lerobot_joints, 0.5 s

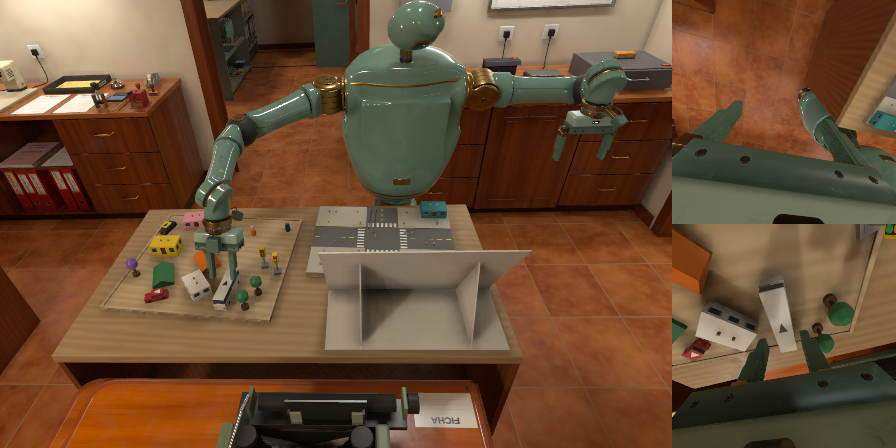R joints 90 57 -89 60 -115 77 -12, 616 -507 79, 31 -3 -95, 10 99 0, 44. L joints -9 87 42 117 160 -149 89, 340 458 243, 0 0 -100, 0 -100 0, 110. Torso joints 309. Base. Camera 1376 -169 812, -79 -4 -61, -2 100 -4
{"right_j1.pos": 90.3, "right_j2.pos": 57.1, "right_j3.pos": -88.8, "right_j4.pos": 60.3, "right_j5.pos": -115.5, "right_j6.pos": 76.7, "right_j7.pos": -11.7, "right_grip.pos": 40, "left_j1.pos": -8.9, "left_j2.pos": 86.8, "left_j3.pos": 41.7, "left_j4.pos": 117.4, "left_j5.pos": 160.0, "left_j6.pos": -149.0, "left_j7.pos": 88.7, "left_grip.pos": 100, "t1.pos": 309.2, "forward.pos": 0.0, "left.pos": 0.0, "turn_left.pos": 0.0}

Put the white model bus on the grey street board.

{"right_j1.pos": 87.7, "right_j2.pos": 56.3, "right_j3.pos": -88.3, "right_j4.pos": 58.8, "right_j5.pos": -114.7, "right_j6.pos": 73.9, "right_j7.pos": -11.2, "right_grip.pos": 40, "left_j1.pos": -8.9, "left_j2.pos": 86.8, "left_j3.pos": 41.8, "left_j4.pos": 117.4, "left_j5.pos": 160.1, "left_j6.pos": -149.1, "left_j7.pos": 88.7, "left_grip.pos": 100, "t1.pos": 309.2, "forward.pos": 0.0, "left.pos": 0.1, "turn_left.pos": 0.0}
